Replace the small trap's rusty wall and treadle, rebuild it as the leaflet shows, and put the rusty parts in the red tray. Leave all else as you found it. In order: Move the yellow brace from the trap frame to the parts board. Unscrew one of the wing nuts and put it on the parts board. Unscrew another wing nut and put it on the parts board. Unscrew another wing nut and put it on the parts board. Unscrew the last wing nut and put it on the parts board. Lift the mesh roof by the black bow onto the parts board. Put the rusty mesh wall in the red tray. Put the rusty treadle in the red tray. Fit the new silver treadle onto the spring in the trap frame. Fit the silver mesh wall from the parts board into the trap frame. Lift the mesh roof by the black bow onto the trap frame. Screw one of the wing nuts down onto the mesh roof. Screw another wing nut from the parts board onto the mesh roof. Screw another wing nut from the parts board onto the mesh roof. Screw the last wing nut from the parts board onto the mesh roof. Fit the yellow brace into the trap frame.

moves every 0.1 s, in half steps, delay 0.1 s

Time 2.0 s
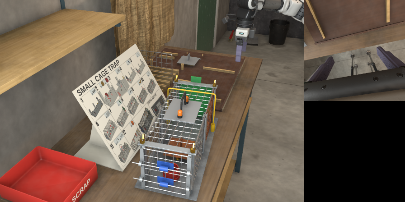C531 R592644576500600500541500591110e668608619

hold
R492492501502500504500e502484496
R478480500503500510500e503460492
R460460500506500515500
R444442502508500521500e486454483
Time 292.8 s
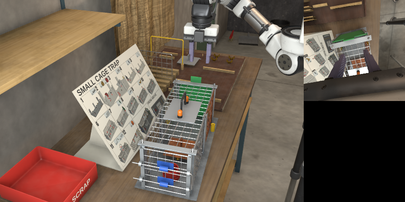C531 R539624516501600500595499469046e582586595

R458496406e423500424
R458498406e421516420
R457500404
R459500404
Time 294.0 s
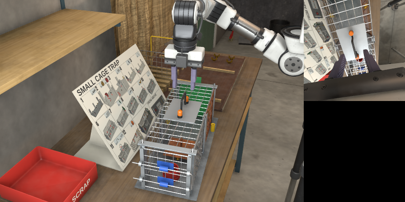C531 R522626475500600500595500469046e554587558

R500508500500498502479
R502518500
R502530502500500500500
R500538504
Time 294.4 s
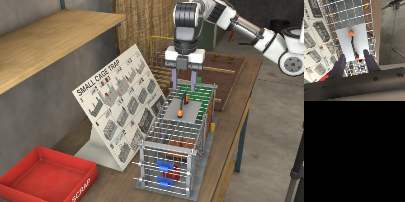C531 R522629475499600500595501469046e554587558

R500542504
R500540502
R500528500
R500518500
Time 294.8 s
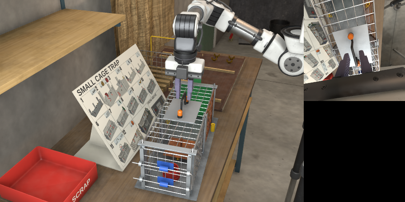C531 R522637476500600500595500469025e553591560

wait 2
R500500500
hold
R500500500500500500475
hold
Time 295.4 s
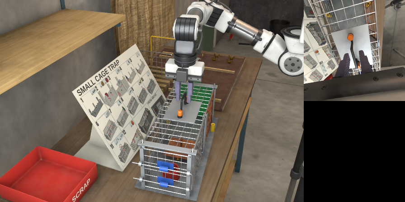C531 R522638476500600500595500469025e552592560

hold
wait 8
R500498500
R500494500
R500492500
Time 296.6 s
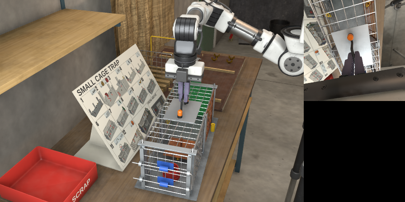C531 R522638476500600500595500469004e552592560

R500490500
R502490500
R502490500
hold
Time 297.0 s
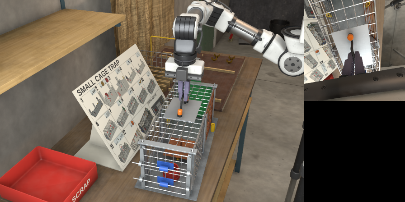C531 R522637476500600500595500469004e552591560

R500488500
R500488500
R500488500
R500490502
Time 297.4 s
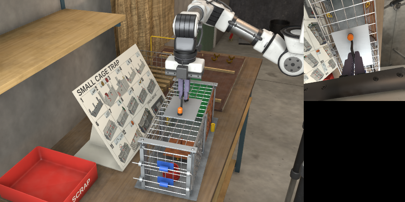C531 R522636476500600500595500469004e553590560

hold
R500494500
hold
hold
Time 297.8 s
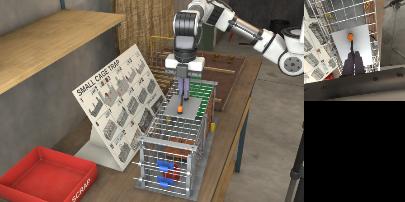C531 R522635476500600500595500469004e553590560

hold
R502482500
R502464500
R502442504
R505432511
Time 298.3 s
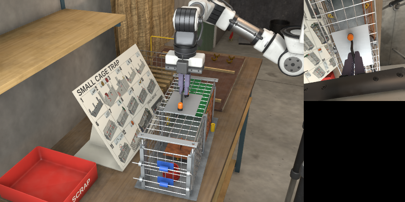C531 R522630476500600500595500469004e553589559

R512440533
R520460554
R524480570500502500500
R526492574
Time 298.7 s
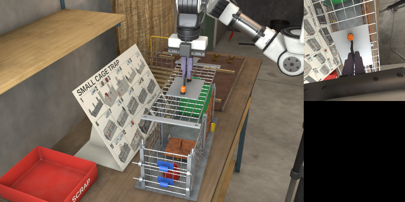C531 R525620484500600500595500469004e557584563

R526498574500502500500
R526500574500502500500
R528498571
R528498571500502498500
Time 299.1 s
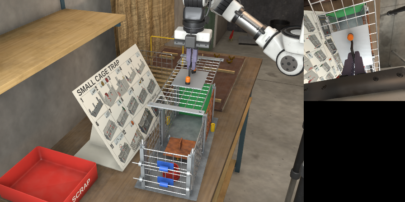C531 R531620499499600499595501467004e565586577

R528496571e536520556
R526496572500502500500
R526498572502502500500
R526498572
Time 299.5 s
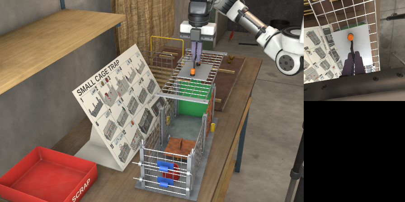C531 R536620513499600499594501466004e573589590

R526498572500502500500
R526498574500504500500
R528498573e560514548
R530498571e575496542
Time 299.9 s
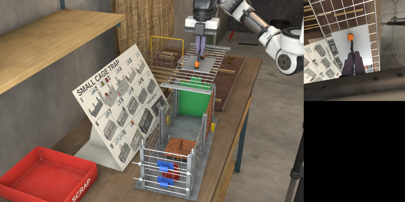C531 R542620528499600500594500465004e583594600

R528498571500502500500
R526498572e580496534
R526498572e584492529
R528498571502502500500e581496525
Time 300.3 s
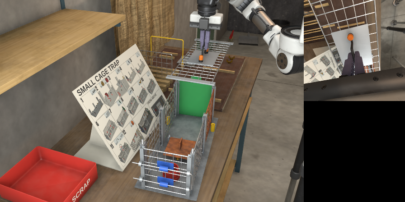C531 R547621543499600499593500464004e599594608

R528496573e585494521
R524496576500502500500e582498517
R526494574500504500500e578500514
R528496571e579496507
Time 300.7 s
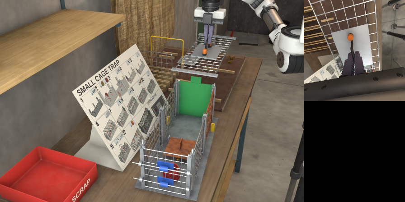C531 R553621558499600500593501463004e616593613

R528496571e575498504
R528498573500502498500e574498500
R526498574e572496496
R526498574500502500500e566498497
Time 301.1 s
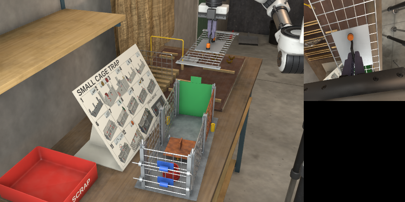C531 R559621573500600499592500462004e632594614

R526500570e565494491
R525508566500504500500e559496490
R520528554
R514548541
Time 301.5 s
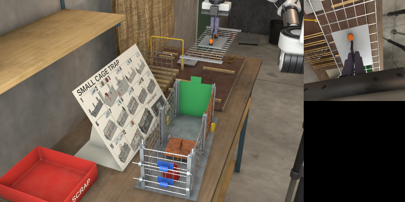C531 R564622587500600499592500460004e645593612

R506566521
R500570504
R500572498
R502574500
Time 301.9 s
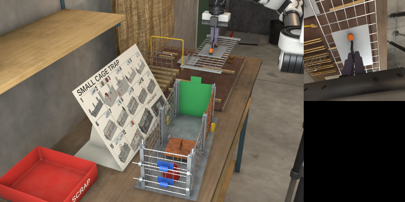C531 R565636591500600499592500460004e649601614

R502576500500500500500
R502574498
R504570498
R502568498
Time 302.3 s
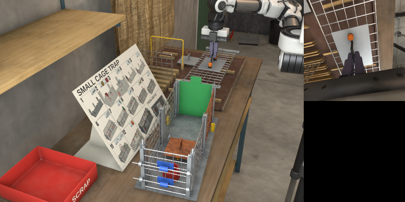C531 R566652591500600500592500460004e651609616

R500564498
R500558500
R500542500
R500528500
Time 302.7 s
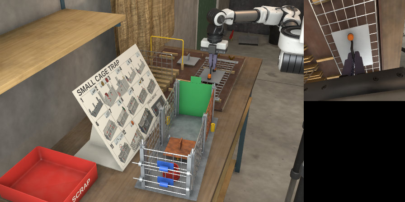C531 R566666591500600500592500460004e652616617

R500514498
hold
hold
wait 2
R500500502
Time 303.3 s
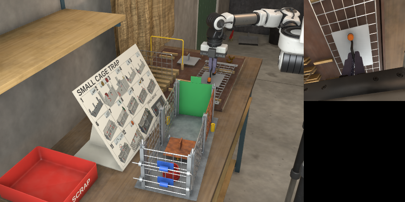C531 R566669590500600500592500460004e652618617

R500502502
R500504500
R502504500
R502504500
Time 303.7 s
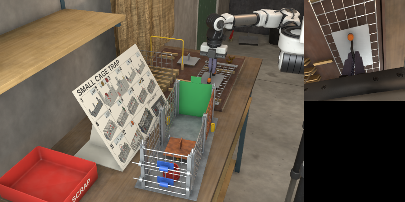C531 R566670591500600500592500460004e652618617

R500504500
R500502500
R500502500
R500502502
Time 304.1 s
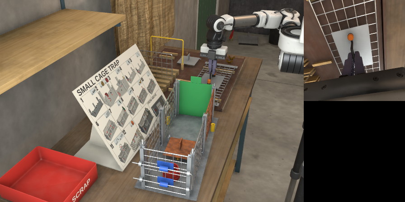C531 R566671591500600500592500460004e652619617

R500504500
R500504500
R500498500
hold
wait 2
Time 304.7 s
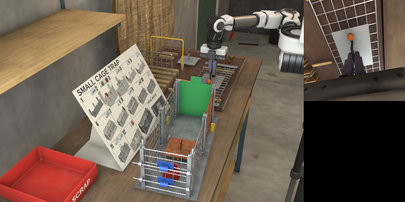C531 R566671591500600500592500460004e652619617

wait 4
R500500500
hold
hold
R500496500
hold
R500498500
hold
R500500500500500500526
hold
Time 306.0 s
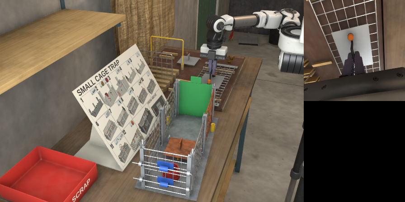C531 R566671591500600500592500460004e652619617

hold
hold
hold
hold
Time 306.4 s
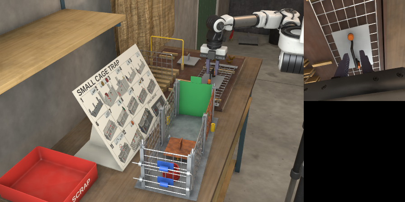C531 R566671591500600500592500460031e652619617

hold
hold
R502482498
R502458496
R499430492
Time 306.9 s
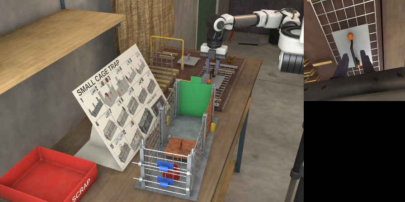C531 R566669591500600500592500460030e652619617

R496412480
R491414457500498500500
R485428433500494500500
R479446416500494500500
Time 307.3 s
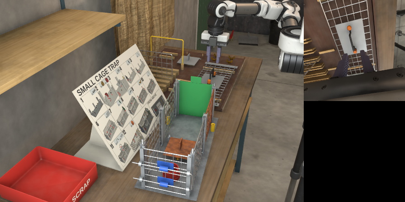C531 R565653585500600500592500461030e649610617

R476454408500494500500
R476460408500494500500
R476462412500494500500
R476462412498494500500
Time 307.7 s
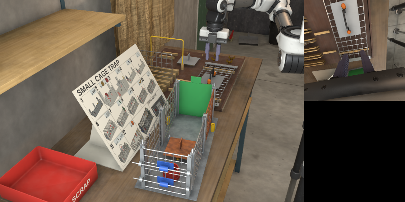C531 R560643566500600501594501465030e636600616

R476460410498494500500
R478466406500494500500e411466477
R479474402500496500500e401480477
R483484399e393498475
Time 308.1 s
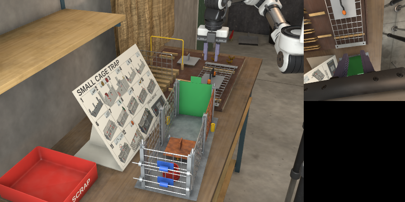C531 R555636548500600501595501469030e620591612

R485490401e394500469
R487498401e393504463
R487502401e397502455
R487502399e403494444
